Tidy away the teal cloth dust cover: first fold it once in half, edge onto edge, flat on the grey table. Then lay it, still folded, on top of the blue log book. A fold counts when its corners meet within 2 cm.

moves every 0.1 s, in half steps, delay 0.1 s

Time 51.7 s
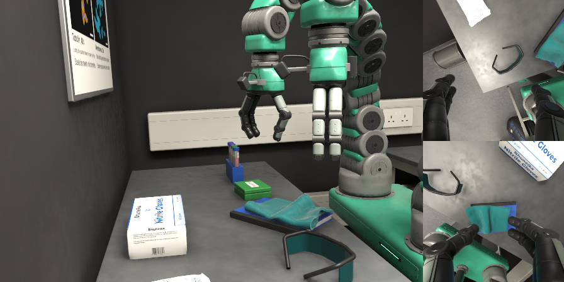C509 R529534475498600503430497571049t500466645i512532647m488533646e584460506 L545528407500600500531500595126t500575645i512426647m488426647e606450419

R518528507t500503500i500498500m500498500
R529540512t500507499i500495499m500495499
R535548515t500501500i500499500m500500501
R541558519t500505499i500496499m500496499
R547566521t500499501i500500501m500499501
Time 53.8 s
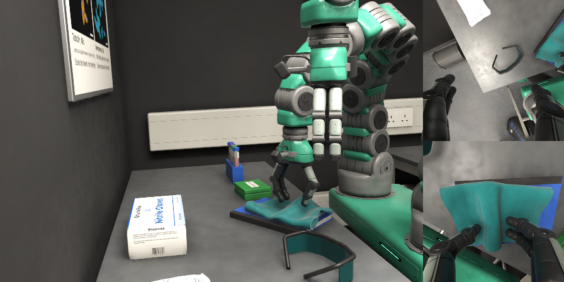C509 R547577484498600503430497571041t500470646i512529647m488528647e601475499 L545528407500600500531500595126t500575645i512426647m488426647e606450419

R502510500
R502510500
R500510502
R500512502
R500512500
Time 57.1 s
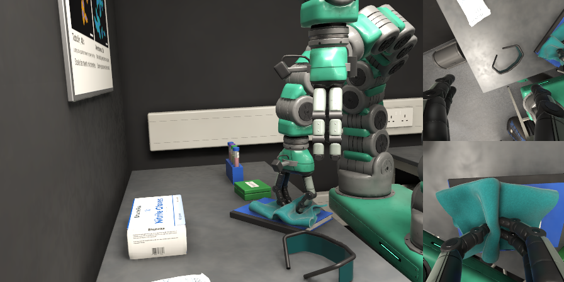C509 R547582484497600503430496571011t500486646i512515647m488513647e600478498 L545528407500600500531500595126t500575645i512426647m488426647e606450419

Rt500499500i500495500m500494500
Ri500494500m500493500
Ri500494500m500493499
Ri500494499m500498499
Ri500493499
Ri500497499m500497499
R498500502t500506498i500494498m500493498
R494496506498500500500t500511496i500491496m500489496
R487494511t500514494i500489495m500487495
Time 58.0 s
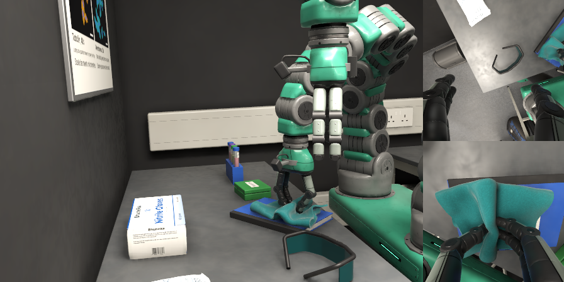C509 R547582484497600503430496571008t500485646i512510647m488509647e600477498 L545528407500600500531500595126t500575645i512426647m488426647e606450419

R483496515i500489495
R481498519
R481500519
R483500519
R483500519
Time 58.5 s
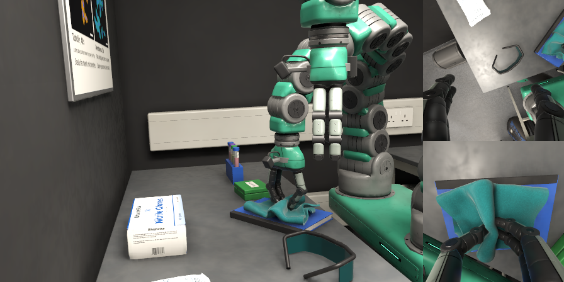C509 R543581488497600502430497571005t500486645i512509647m488508647e596476501 L545528407500600500531500595126t500575645i512426647m488426647e606450419

R483498517
R487500511
R494500506
hold
hold
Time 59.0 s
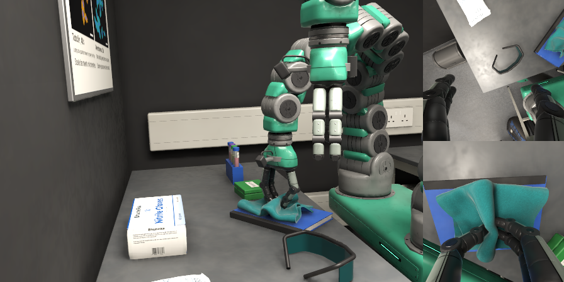C509 R539581492497600502430497571005t500486645i512509647m488508647e592475503 L545528407500600500531500595126t500575645i512426647m488426647e606450419

hold
R500504500t500511495i500493496m500492496
R500508500t500503498i500501499m500501498
R502508498t500495500i500510500m500510500
R502506498t500492500i500511500m500512500
R502504498t500492501i500511501m500512501
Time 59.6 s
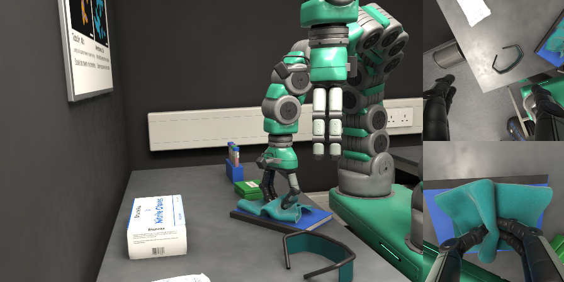C509 R540582492497600502430497571012t500484645i512513646m488512646e592476502 L545528407500600500531500595126t500575645i512426647m488426647e606450419

Rt500492501i500509500m500511500
Ri500507500m500509500
Rt500495501i500506500
Rt500498500i500502500m500502500
Rt500498501i500502501m500502501
R502502498t500495501i500503501m500503501
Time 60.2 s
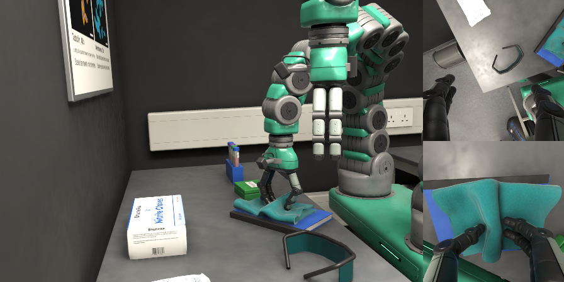C509 R540582491497600502430497571030t500478645i512524646m488524646e592476502 L545528407500600500531500595126t500575645i512426647m488426647e606450419

R504502496t500491501i500506501m500506501
R504504494t500490500i500507500m500506500
R504504494t500491500i500507500m500506500
R504502496t500492500i500506500m500505500
R504502496t500493501m500505500
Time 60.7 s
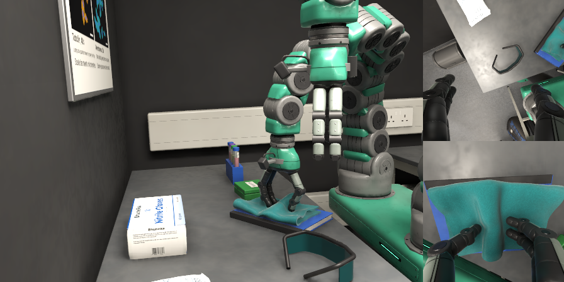C509 R541582490497600502430497571043t500470645i512530646m488530646e593476502 L545528407500600500531500595126t500575645i512426647m488426647e606450419

R504504496
R504504496t500498501i500501500m500501500
R504502496t500504500i500496500m500496500
R504502496t500510499i500491499m500491499
Rt500513497i500489498m500489498
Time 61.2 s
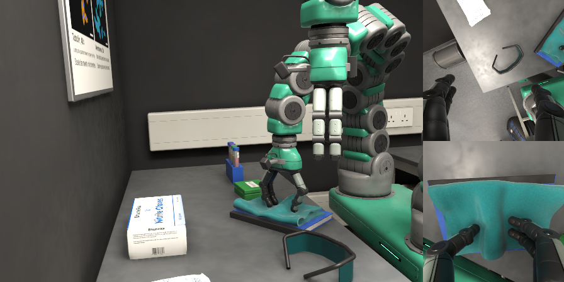C509 R542582490497600502430497571046t500469645i512532646m488532646e594476501 L545528407500600500531500595126t500575645i512426647m488426647e606450419

Rt500510498m500491499
Rt500504500i500495500
Rt500500501m500498501
hold
R500502500t500498501
R500502498t500494502i500504501m500504501
R502504496t500486502i500512501m500513501
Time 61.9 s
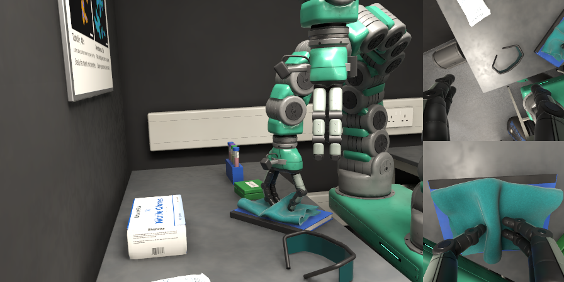C509 R542582489497600502430497571027t500478644i512523646m488522646e594476501 L545528407500600500531500595126t500575645i512426647m488426647e606450419

R504504496t500481502i500517501m500518501
Rt500481501i500517501m500518501
R504504496t500483500i500514500m500515500
Rt500487500i500510500m500510500
R504504496t500490500m500507500
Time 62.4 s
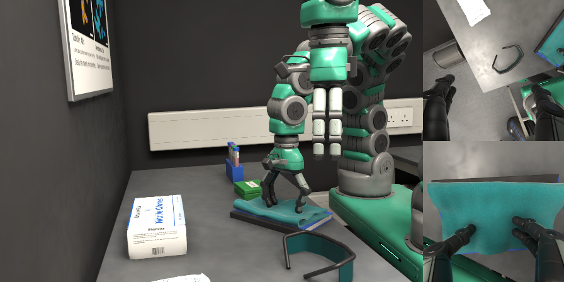C509 R543582488497600502430497571064t500460645i512541647m488541647e595476501 L545528407500600500531500595126t500575645i512426647m488426647e606450419

R504504496t500491500m500505500
R504504496
R504504496t500497501i500502500m500502500
R504504496t500506500i500496500m500496500
R504504496t500512499i500491499m500491499
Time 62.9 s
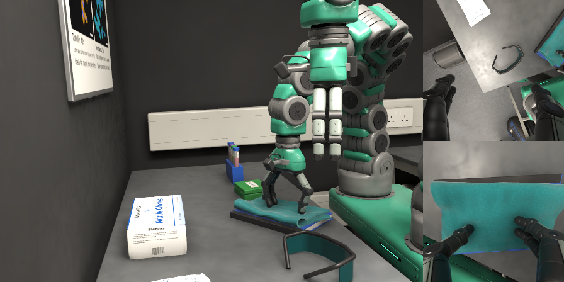C509 R544582488497600502430497571068t500458645i512544647m488544647e596476501 L545528407500600500531500595126t500575645i512426647m488426647e606450419

Rt500513498i500489499m500488499
Rt500510499
Rt500506500i500494500m500494500
Ri500496500m500496500
Rt500501501
hold
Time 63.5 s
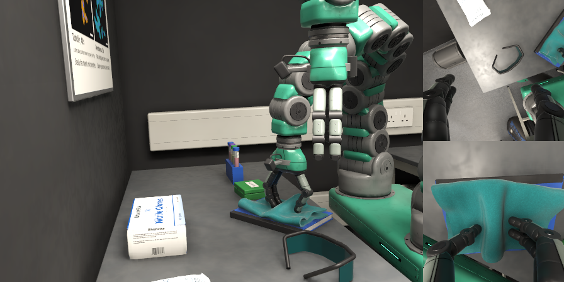C509 R544582487497600502430497571044t500471644i512532646m488532646e596477500 L545528407500600500531500595126t500575645i512426647m488426647e606450419

Rt500499501i500500501m500500501
R498504500500498500500t500491501i500506501m500507501
R498506500500496500500t500482501i500514501m500514501
R498506500500496500500t500479501i500517500m500517500
R498506500500496500500t500480501i500516500m500515500
R498506500500496500500t500483500i500512500m500512500
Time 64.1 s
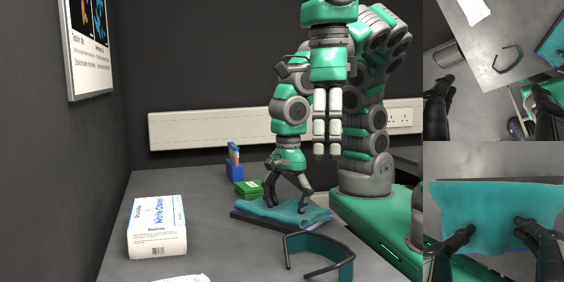C509 R544582487497600501428497569069t500458645i512544647m488544647e596476501 L545528407500600500531500595126t500575645i512426647m488426647e606450419

R498506500502496500500t500485499i500510499m500510499
R498506500502496500500t500485499
R498506500500496500500t500487499
R500506502500496500500m500503500
R500504502502496500500i500501500m500501500
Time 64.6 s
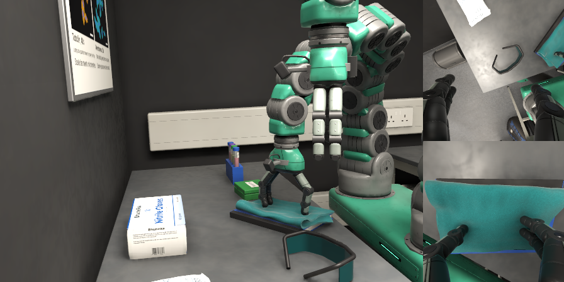C509 R543582488498600501426498567090t500447645i512553646m488553646e594476501 L545528407500600500531500595126t500575645i512426647m488426647e606450419

R500504500502494500500t500503501i500498501m500497501
Rt500512501i500493501m500492501
R498506500500496502500t500518500i500489501m500489501
R498506502500496502500t500518499i500488500m500488500
hold
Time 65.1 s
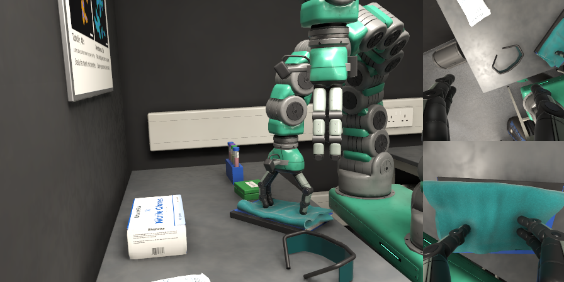C509 R542582488498600501423498564076t500454645i512547647m488547647e594476501 L545528407500600500531500595126t500575645i512426647m488426647e606450419

Rt500506500i500495500m500495500
Rt500506500i500493500m500493500
Rt500504500i500494500m500495500
Rt500503500i500496500
Ri500497500m500497500
R500504500t500502501i500497500
R500494500t500506500i500494500m500494500
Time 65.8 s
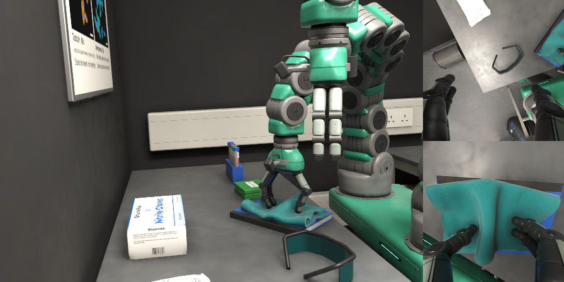C509 R542582488497600501423497563058t500464645i512539646m488539646e594476501 L545528407500600500531500595126t500575645i512426647m488426647e606450419

R500482500502502500500t500511499i500490499m500491499
R500466500t500514498i500489499m500489499
R500454502500504500500t500513497i500489498m500489498
R493456510500508500500t500511498i500490499m500490499
R491466517500510500500t500498502i500499501m500500501
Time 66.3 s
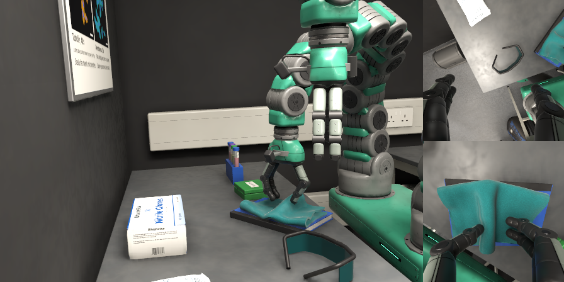C509 R542577488497600502423497564036t500475644i512529646m488529646e596473503 L545528407500600500531500595126t500575645i512426647m488426647e606450419

R493482512t500496503i500499502m500499502
Rt500497502i500501501m500501501
Rt500506499i500495499m500495499
R500500502t500499500i500500501m500499500
R495500512500504500500t500503499i500497499m500496499
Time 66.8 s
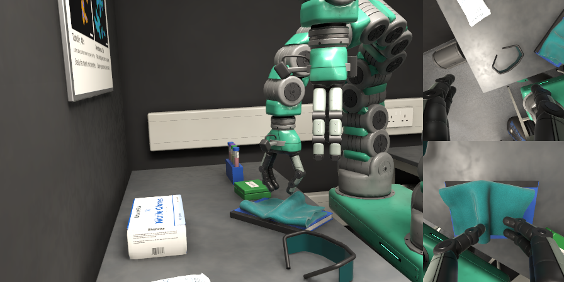C509 R541571490497600502427497568028t500479645i512523646m488524646e597471504 L545528407500600500531500595126t500575645i512426647m488426647e606450419

R488498521500506500500t500496501i500500501m500500501
R482502529500510500500
R482510531500510500500
R486524523502510500500
R493538514502508500500
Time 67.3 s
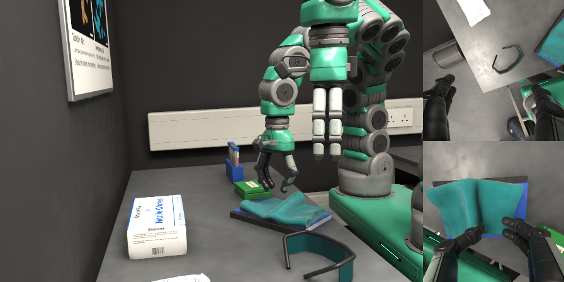C509 R538572496497600502431497572028t500477645i512522647m488522647e594471507 L545528407500600500531500595126t500575645i512426647m488426647e606450419

R500542506
R502540502500504500500
R500530500
R500518500
R496508504500496500500
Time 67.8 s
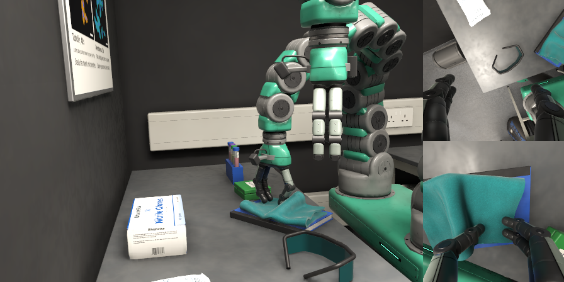C509 R537581498498600503435497576028t500477645i512522647m488523647e590475505 L545528407500600500531500595126t500575645i512426647m488426647e606450419

R489504507500492500500
R487502509500490500500
R487502509500490500500
R487504509500490502500i500502500
R487502509500492502500
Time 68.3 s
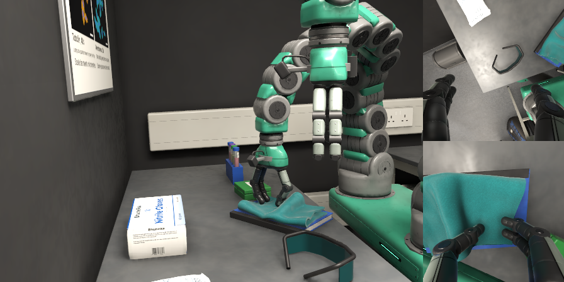C509 R535582499498600502430497571028t500476645i512521647m488522646e587475506 L545528407500600500531500595126t500575645i512426647m488426647e606450419

R485502509500490500500
R485504509500490500500
R485502511500490502500t500501501i500502501
R487502511502492502500i500503501m500502501
R492502505502494502500
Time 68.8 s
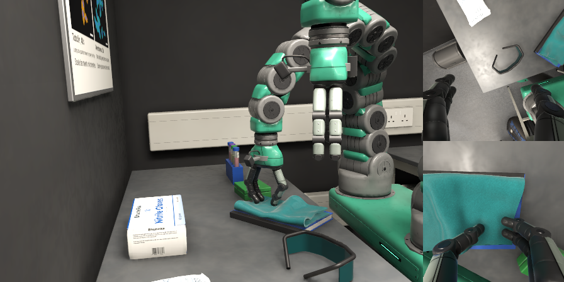C509 R532582502498600502424497565028t500476645i512521646m488521646e583474509 L545528407500600500531500595126t500575645i512426647m488426647e606450419

Rm500502500
hold
R498504500500500500500t500501500
hold
Re496498506
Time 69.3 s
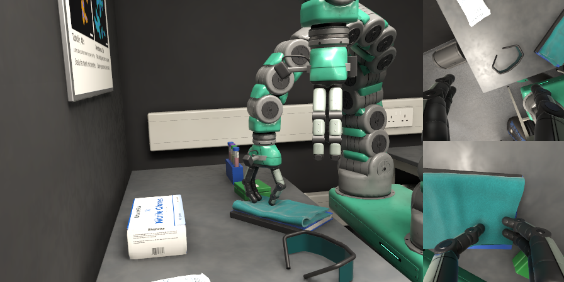C509 R531582502498600502423497563029t500477646i512522646m488523646e582474509 L545528407500600500531500595126t500575645i512426647m488426647e606450419

Re491492511
Re489490513
R498500502t500498500i500505501m500503501
R498490502t500494500i500508501m500507501e499490510
R500476500t500493499i500509500m500507500e507486511
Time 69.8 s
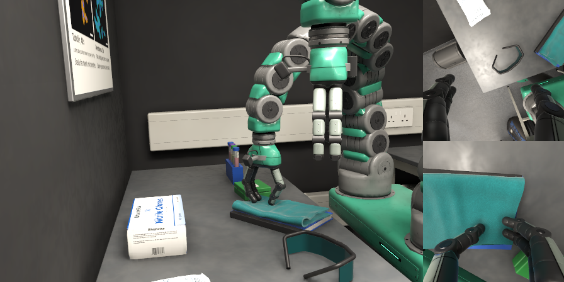C509 R531582502498600502423497563029t500477646i512523647m488523646e580472512 L545528407500600500531500595126t500575645i512426647m488426647e606450419

R506460496t500494499m500505500
R514452497t500498500i500500499m500501500
R535462490500502500500t500501500i500497500m500499500
R557478484m500498500
R570490481500502500500
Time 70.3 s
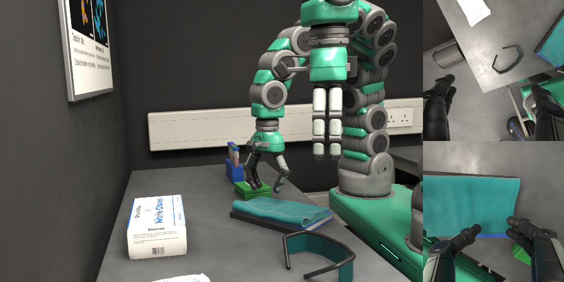C509 R535573501497600502423496564042t500470645i512530647m488529647e587467514 L545528407500600500531500595126t500575645i512426647m488426647e606450419

R572496479500502500500
R572498479500502498500
R572500481502504498500
R574502481
R572500481500502498500
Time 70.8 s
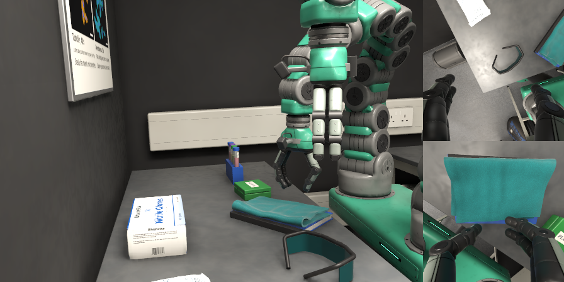C509 R554571496497600502425496566039t500471645i512528647m488528647e606467512 L545528407500600500531500595126t500575645i512426647m488426647e606450419

R570500479500502498500e554500506
R568504477500502498500e541494511
R558514478500502498500e528498506
R541524483500502498500e512504499
R525526488e502506494
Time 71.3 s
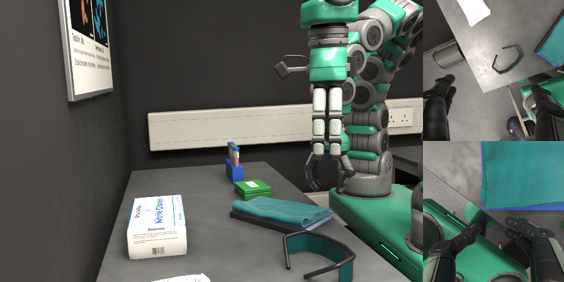C509 R572573490497600502426496567039t500471645i512528647m488528647e620467513 L545528407500600500531500595126t500575645i512426647m488426647e606450419

R515522489
hold
hold
hold
R500500500
